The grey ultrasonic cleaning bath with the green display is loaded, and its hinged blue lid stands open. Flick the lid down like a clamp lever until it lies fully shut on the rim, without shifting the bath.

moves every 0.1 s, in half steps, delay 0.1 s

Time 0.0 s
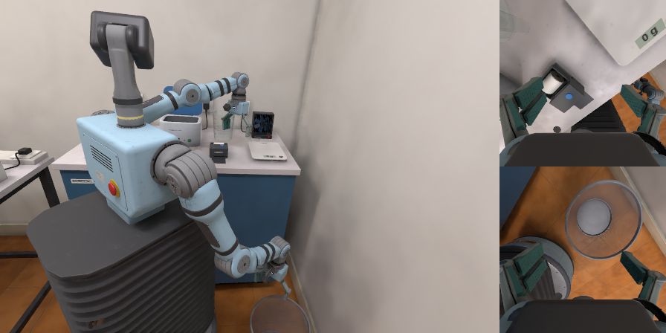C526 R542713408499600501578501437120e502632371 L495585511500600500578500437120e447538475

hold
R500498500 L500498500
R500492500e500492500 L500492500e500492500
R500482500e500482500 L500482500e500480500
R500472500e500472500 L500472500e500470500
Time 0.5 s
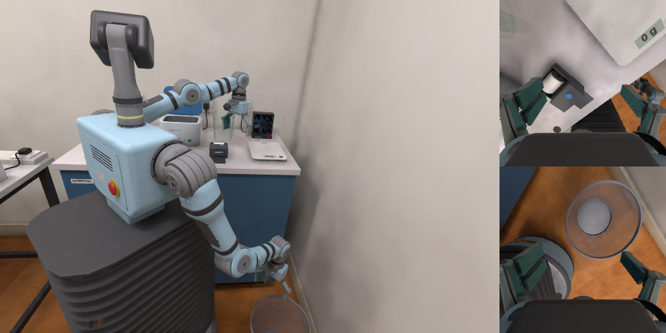C526 R542712408499600501578501437120e502632371 L495584511500600500578500437120e448538475

R500466500e500464500 L500466500e500464500
R500460500e500458500 L500460500e500460500
R500450500e500456498 L500450500e502460502
R500444500e499456494 L500444500e503470504
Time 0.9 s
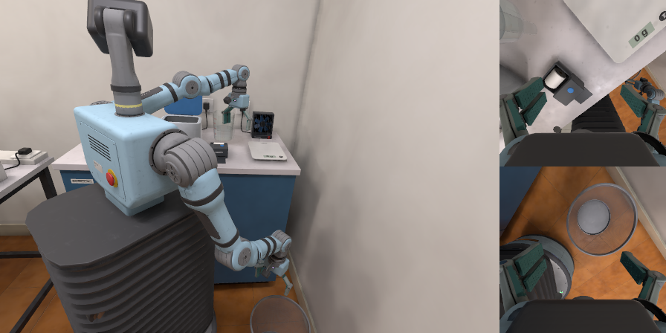C526 R543704408499600501578501437120e502625371 L495576511500600500578500437120e447531475

R500448500e499456496 L500448500e503470504
R500450500e500454498 L500450500e502462502
R498456500e500454500 L500456500e500456500
R500456500e500456500 L500458500e500452500
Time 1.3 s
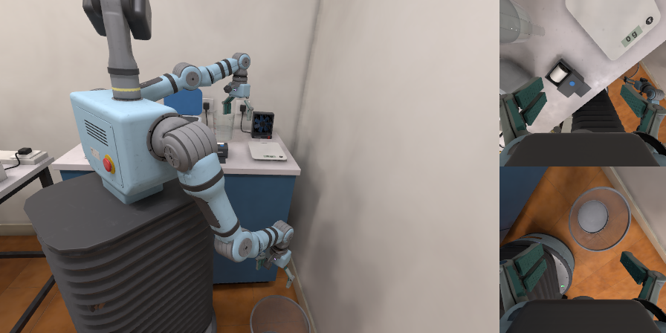C526 R543694408499600501578501437120e501616370 L495565511500600500578500437120e448524476

R500456500e500456500 L500456500e500454500
R500458500e500456500 L498456500e500454500
R500456500e500456500 L500454500e500456500
R500454500e500456500 L500454500e500458500
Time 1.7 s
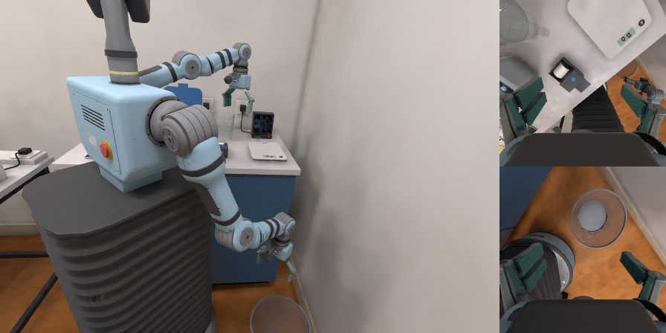C526 R543685408499600501578501437120e501607370 L495557511500600500578500437120e448515476

R500454500e500456500 L500456500e500456500
R498458500e500456500 L500460500e500454500
R498458500e500456500 L500456500e500456500
R500452500e500454498 L500450500e500456500
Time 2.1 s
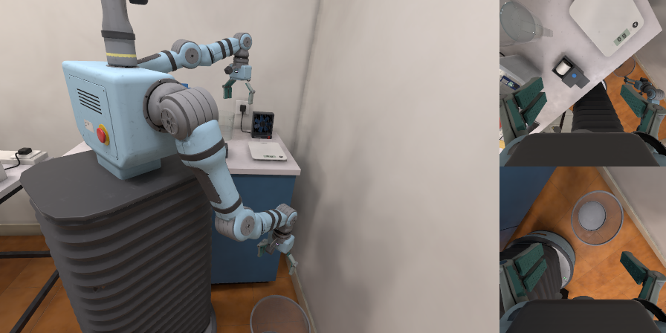C526 R542676408499600501578501437120e501598370 L495548511500600500578500437120e448506476

R500454500e500454500 L500454500e500454500
R500454500e500454500 L500456500e500456500
R500454500e500454500 L500454500e500454500
R500454500e500454500 L500454500e500450500
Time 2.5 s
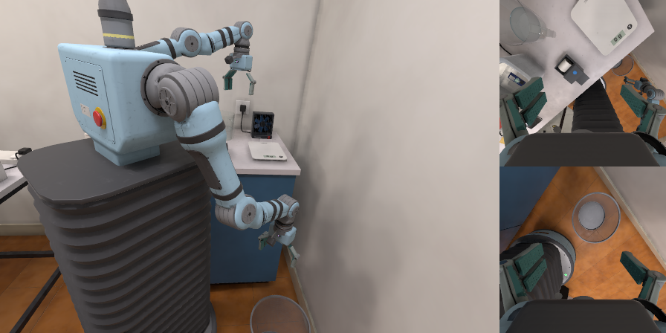C526 R542666408499600501578501437120e501588370 L495538511500600500578500437120e448497476

R500458500e500456500 L500458500e500454500
R500456500e500456500 L500456500e500456500
R500454500e500456498 L500454500e500458500
R500456500e500456500 L500454500e500456500
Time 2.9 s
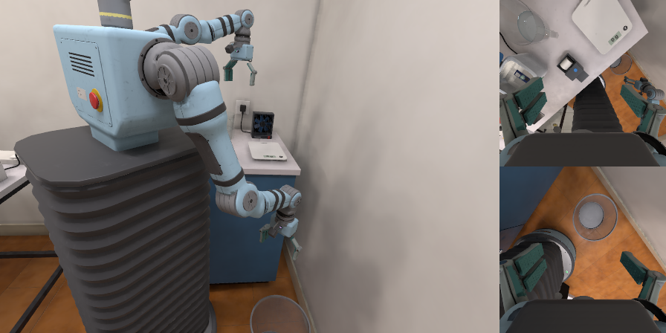C526 R543657408499600501578501437120e501579370 L495529511500600500578500437120e448487476

R498458500e500456500 L500456500e500456500
R500454500e500454500 L500454500e500454500
R500454500e500454500 L500456502e500452500
R500454500e500454500 L500456500e500452500
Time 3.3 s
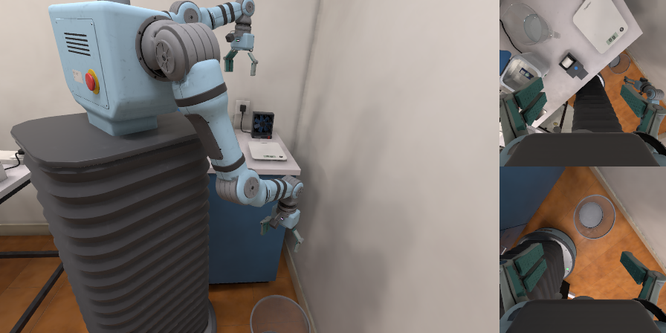C526 R543648408499600501578501437120e501570370 L495520511500600500578500437120e448478476

R498460500e500456502 L500458500e498450500
R500464500e501454504 L500464500e497442496
R500472500e501460506 L500472500e497448496
R500480500e500474502 L500480500e498466498
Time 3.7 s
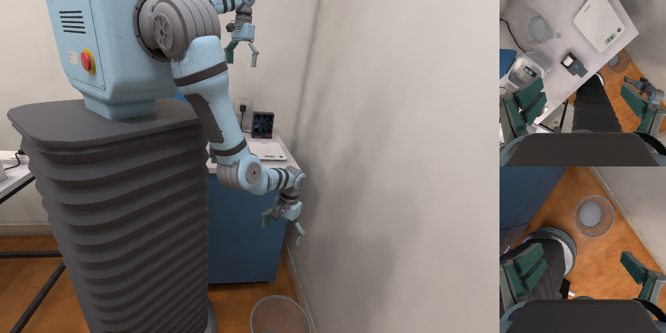C526 R542640408499600501578501437120e501561370 L495512511500600500578500437120e448468476

Le500488500
hold
hold
hold
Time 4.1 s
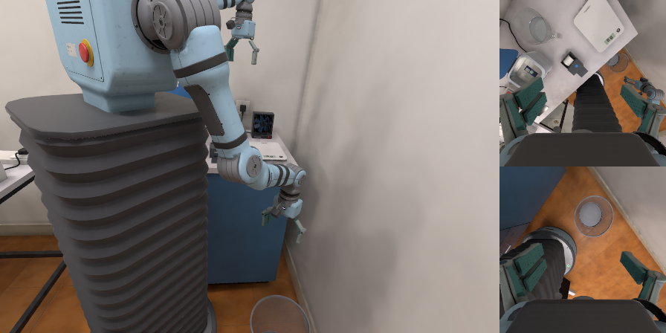C526 R542638408499600501578501437120e502557371 L495511511500600500578500437120e448463475

hold
hold
L497498504500498498500
L496502518497494494500
L490508543494486487500
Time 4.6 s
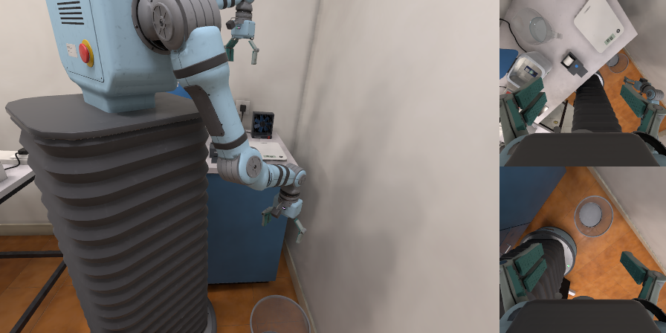C526 R542638408499600501578501437120e502557371 L495510511501600500578499438120e447463475

L480518574491476479500e471550555
L462526602490466472500e454566571
L437534627490458468500
L406540645496452467500
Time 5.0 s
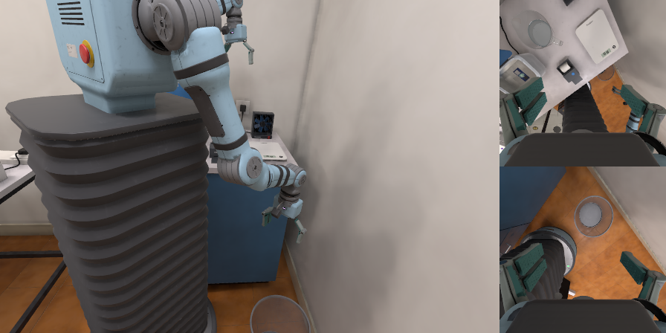C526 R543638408499600501578501437120e502557371 L489514527517598494587483454120e442472486

L372544649502448468500
L338544642512448473500
L310540624518448482500
L300528595523454491500
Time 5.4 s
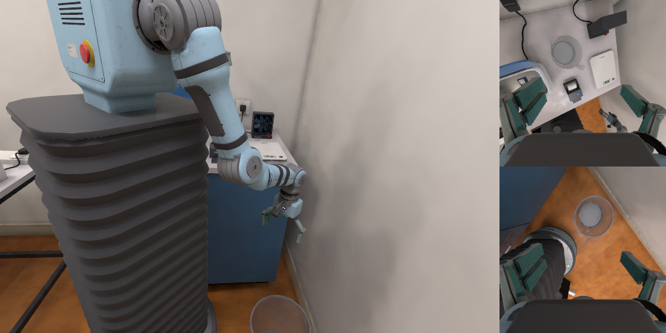C526 R543638408499600501578501437120e502557371 L462523556537593506592464485120e422493501

L300514565526462499500
L320500533527474508500
L348490508526482516500
L378484492524490519500
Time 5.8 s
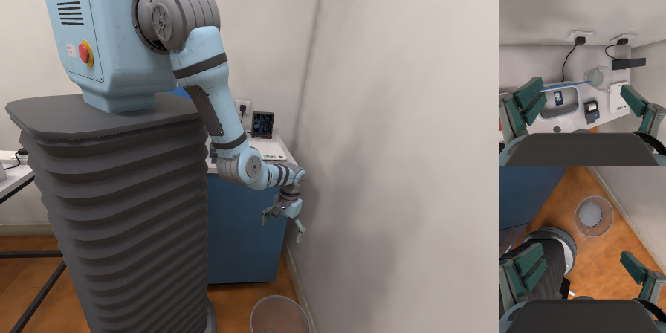C526 R542638408499600501578501437120e502557371 L423525568533589532594465501120e393510505

L411484484518496518500
L440488484510498513500
L465492489505500509500
hold
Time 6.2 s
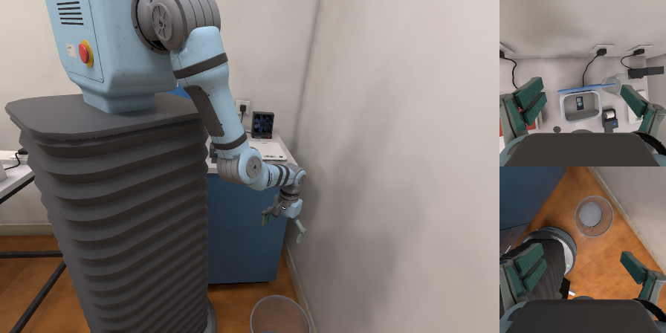C526 R542638408499600501578501437120e502557371 L407522565522587544597475501120e374513501

hold
hold
hold
L503532508500500500460
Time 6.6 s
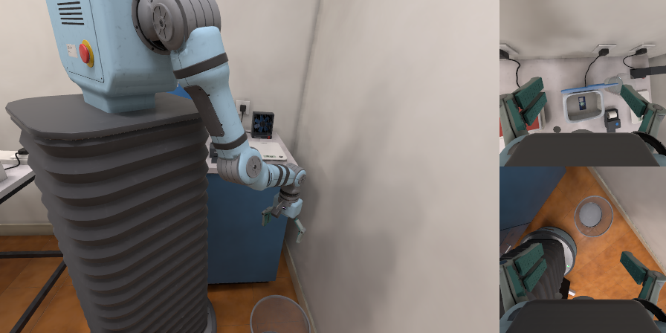C526 R542638408499600501578501437120e502557371 L406522565522587544597476501120e372513501

L506566517500500500460
L509586523500500500460
L509584525500500500460
L503576523500498502460
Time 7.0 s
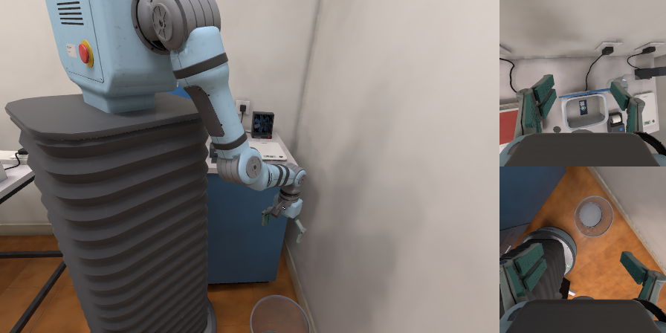C526 R542638408499600501578501437120e502557371 L407535569522587544597476500083e373518499

L502566516502498500460
L500556500502500500460
L501546480500500500463
L502522456498500502500
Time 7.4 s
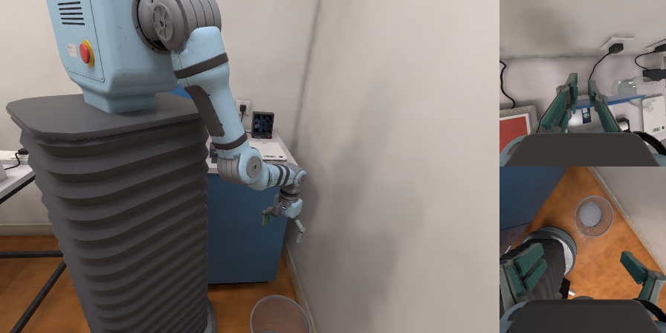C526 R542638408499600501578501437120e502557371 L408548571521587544597476501011e373523497

L506504438492500501500
L510498425488500500500
L511508415486500500500
L512524409484502500500
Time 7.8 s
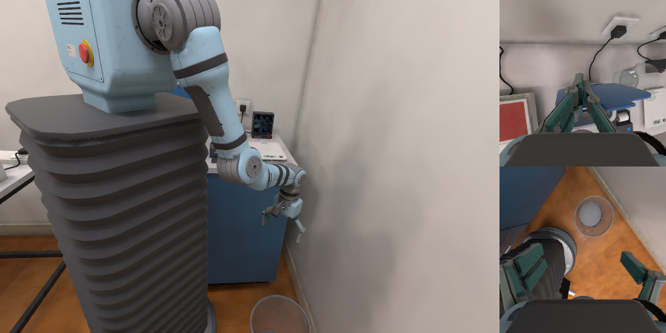C526 R542638408499600501578501437120e502557371 L409549558520589540597477502000e366526493

L510540411482502500500
L511556419480502499500
L509568431482502500500
L507576448482502500500
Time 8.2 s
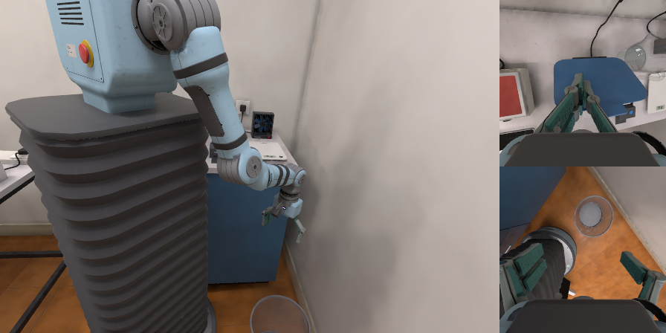C526 R542638408499600501578501437120e502557371 L411558541520593531597478504000e359528487

L505578460484502500500
L503566476488500500500
L502554486490500501500
L499536492
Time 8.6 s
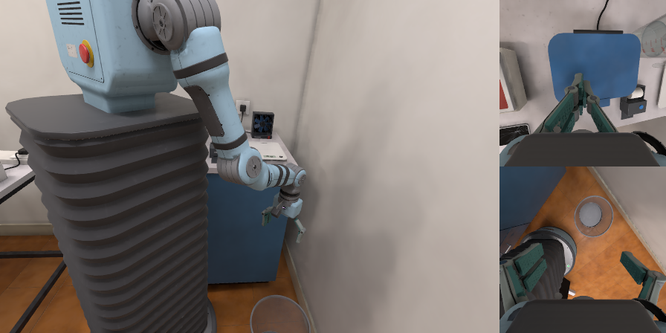C526 R542638408499600501578501437120e502557371 L412573534520595522597478506000e359535481

L501522496496500499500
hold
L500502498
hold
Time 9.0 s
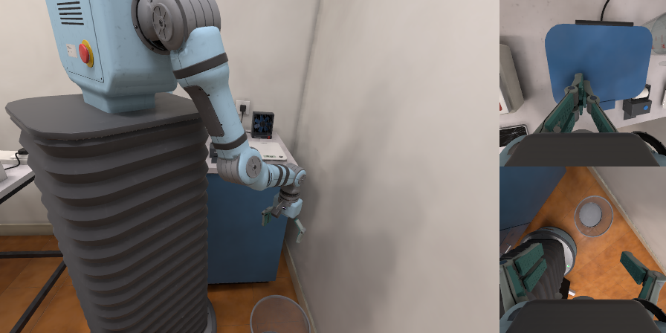C526 R542638408499600501578501437120e502557371 L412577533520596520597478506000e360537480

hold
L500472498
L501440496502500500540
L501408490502500500540
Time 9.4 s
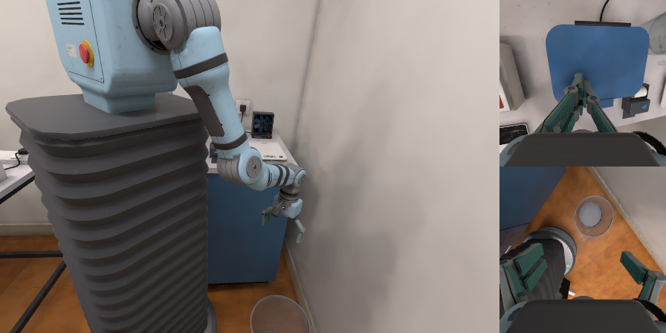C526 R542638408499600501578501437120e502557371 L412574533520596520597478506000e360536480

L502396482502502500540
L504388472502502500540
L503398464502500500540
L502420466500500500540
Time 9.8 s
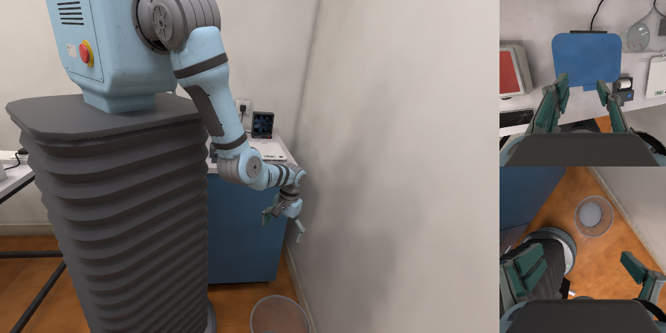C526 R542638408499600501578501437120e502557371 L413553528520595523597478505056e356527486

L504446472498500500540
L502472484498502500536
hold
L500498500
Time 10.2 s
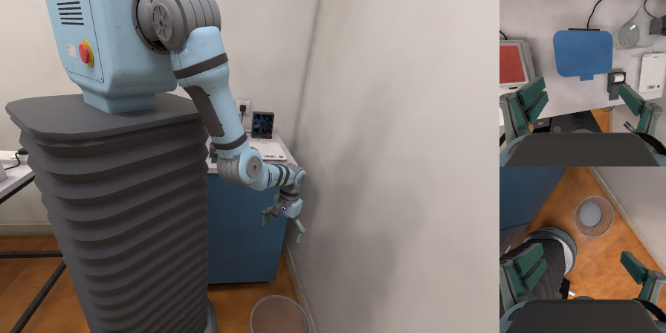C526 R542638408499600501578501437120e502557371 L413543523520595523598478505120e356521490

hold
hold
hold
hold
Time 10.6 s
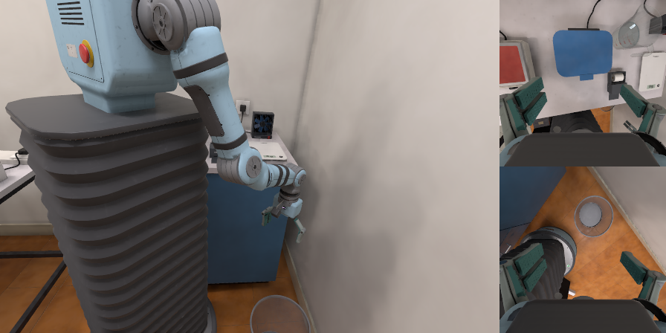C526 R542638408499600501578501437120e502557371 L413543524520595522597478505119e356521490

hold
hold
hold
hold
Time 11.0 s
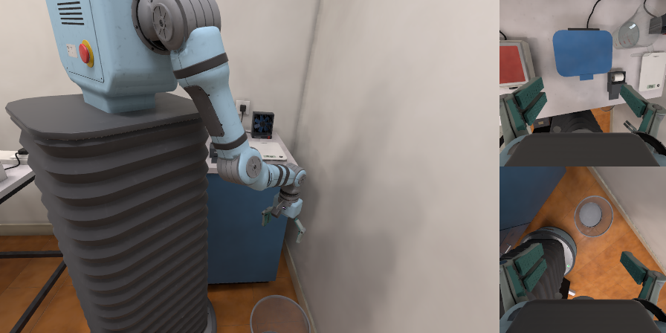C526 R542638408499600501578501437120e502557371 L413543524520595522597478505119e356521490

hold
hold
hold
hold
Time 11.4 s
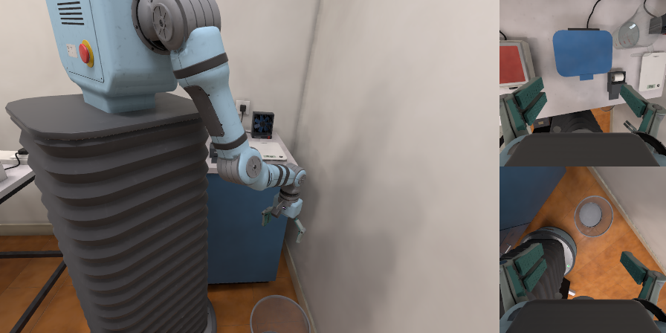C526 R542638408499600501578501437120e502557371 L413543524520595522597478505119e356521490

done
